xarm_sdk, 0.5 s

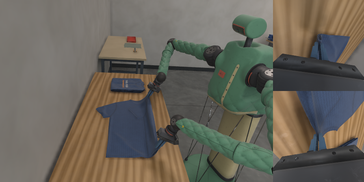R 513 -439 85, 42 -12 -90, 86 -26 44, 5. L 696 149 84, 43 -13 -89, 85 -27 45, 6. Base. Camera 1146 881 910, -32 -82 -47, -94 33 6
right.set_servo_cartesian([512.9, -439.2, 85.2, 153.8, -0.3, 73.0])
right.set_gripper_position(42)
left.set_servo_cartesian([695.6, 149.4, 83.9, 153.5, -0.4, 72.8])
left.set_gripper_position(48)
base.move(0.0, 0.0, 0.0)

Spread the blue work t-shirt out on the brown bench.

right.set_servo_cartesian([475.3, -426.8, 41.7, 154.5, 0.0, 73.0])
right.set_gripper_position(0)
left.set_servo_cartesian([658.6, 162.1, 39.5, 154.4, -0.2, 72.8])
left.set_gripper_position(46)
